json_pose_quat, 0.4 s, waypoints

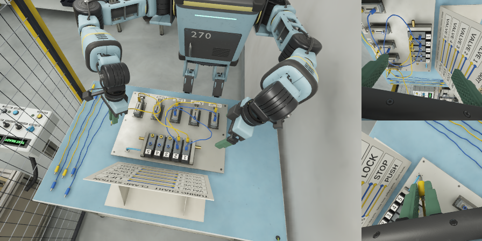R 585 -334 250, 23 -22 -95, -69 -73 0, 11. L 618 74 347, -9 -37 -93, 97 -25 1, 110. Base. Camera 943 -26 911, -51 -7 -86, -15 99 1
{"right": {"position": [0.585, -0.334, 0.250], "rotation": [0.061, 0.917, -0.365, 0.149], "gripper": 0.011}, "left": {"position": [0.618, 0.074, 0.347], "rotation": [0.122, 0.777, 0.599, -0.149], "gripper": 0.110}, "base": [0.000, 0.000, 0.000]}

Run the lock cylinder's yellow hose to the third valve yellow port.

{"right": {"position": [0.576, -0.200, 0.279], "rotation": [-0.015, 0.883, -0.468, -0.037], "gripper": 0.000}, "left": {"position": [0.619, 0.075, 0.346], "rotation": [0.122, 0.777, 0.599, -0.150]}}
